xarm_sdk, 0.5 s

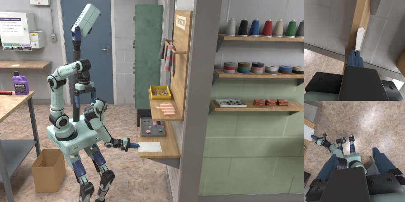R 286 -174 1182, 0 0 -100, 0 -100 0, 94. L 290 248 706, 56 79 -26, 15 21 97, 2. Camera 1430 -900 1712, -61 70 -36, 74 67 3
right.set_servo_cartesian([285.6, -173.8, 1182.4, -179.9, -0.1, 0.0])
right.set_gripper_position(850)
left.set_servo_cartesian([290.3, 247.7, 706.4, 105.1, -0.2, 144.5])
left.set_gripper_position(16)

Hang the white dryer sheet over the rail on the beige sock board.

left.set_servo_cartesian([303.0, 224.6, 812.2, 113.3, -2.6, 158.5])
left.set_gripper_position(1)
